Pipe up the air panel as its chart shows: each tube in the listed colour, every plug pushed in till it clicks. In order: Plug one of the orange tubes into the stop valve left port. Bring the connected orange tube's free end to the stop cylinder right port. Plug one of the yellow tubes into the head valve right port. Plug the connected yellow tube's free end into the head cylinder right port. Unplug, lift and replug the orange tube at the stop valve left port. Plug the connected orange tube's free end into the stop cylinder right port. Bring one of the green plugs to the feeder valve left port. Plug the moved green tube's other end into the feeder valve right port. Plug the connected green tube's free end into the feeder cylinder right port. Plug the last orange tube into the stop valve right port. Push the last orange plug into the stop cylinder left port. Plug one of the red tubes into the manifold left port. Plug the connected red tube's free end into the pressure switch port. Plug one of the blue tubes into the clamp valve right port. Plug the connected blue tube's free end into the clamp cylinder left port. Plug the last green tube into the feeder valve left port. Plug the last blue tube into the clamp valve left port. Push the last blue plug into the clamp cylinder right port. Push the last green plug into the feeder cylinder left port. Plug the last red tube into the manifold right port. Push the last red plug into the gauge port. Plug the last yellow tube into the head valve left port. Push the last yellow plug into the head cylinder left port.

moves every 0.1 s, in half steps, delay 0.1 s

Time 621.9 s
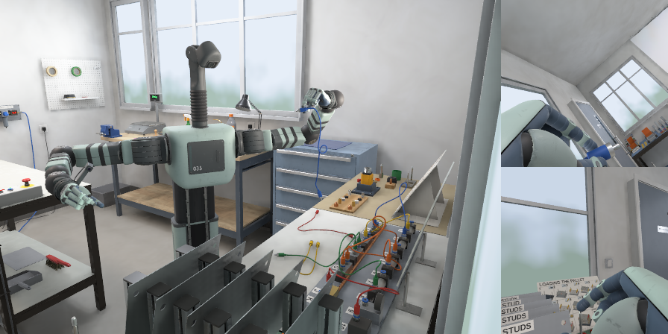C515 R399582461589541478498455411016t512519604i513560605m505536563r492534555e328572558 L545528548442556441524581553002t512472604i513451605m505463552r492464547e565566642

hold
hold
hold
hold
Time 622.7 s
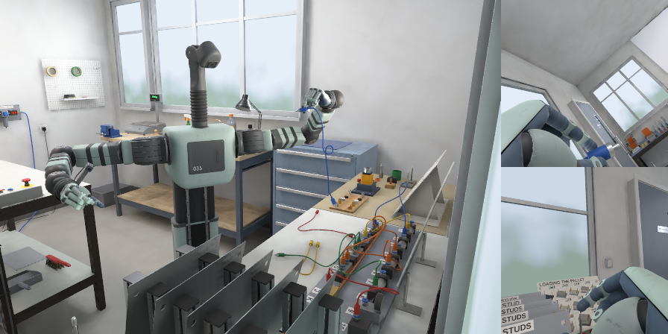C515 R399582461589541478498455411016t512519604i513560605m505536563r492534555e328572558 L545528548442556441524581553002t512472604i513451605m505463552r492464547e565566642

L491504526506492495500
L482512549513484490500e473504545
L476526565515476487500t501485495i503515494
L475542566519474485500t501482493i503518492
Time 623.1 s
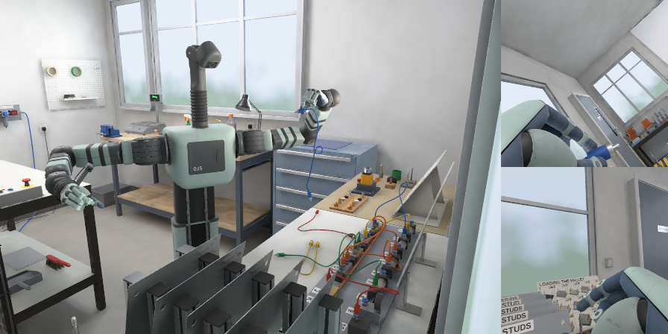C515 R400582460589541478498455411016t512519604i513560605m505536563r492534555e328573558 L544529552448560440524578558002t512472604i513451605m505463552r492464547e562567647

L477548566521472483500t502479492i504520491
L484554561522472484500t503476490i501522489
L499558554521474486500t507475489i499523488
L516560548522474484500t510472487i503525486
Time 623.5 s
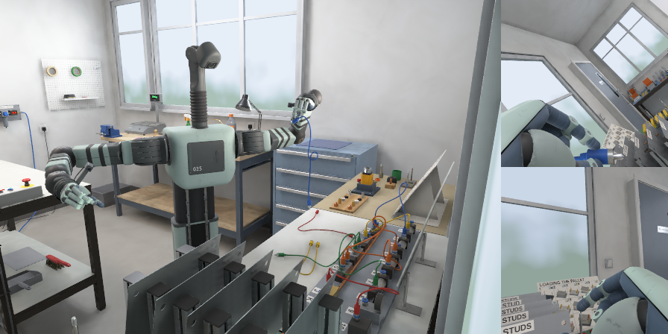C515 R399582461589541478498455411016t512519604i513560605m505536563r492534555e328573558 L540542568471576442517564575000t507470604i515453605m505463552r492464547e547570664

L533558535521474483500t511472487i504525486
L547556524521474483500t512472486
L559554512522472484500t508483491i503514491
L562550505521472486500t504512506i497485507m500501510r500502509
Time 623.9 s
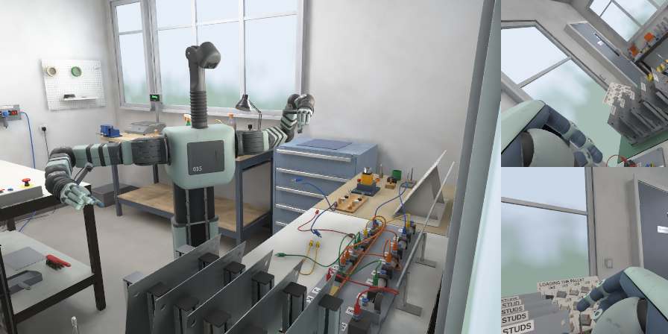C515 R399581461589541478498455411016t512519604i513560605m505536563r492534555e328573558 L548555575491586451507550586000t509456598i516468598m505462552r492464547e538567671

L540532500513484490500t504509506i498488507
Lt504507505i498490506
Lt506505504i499494504
L499500502t506503501i499497501
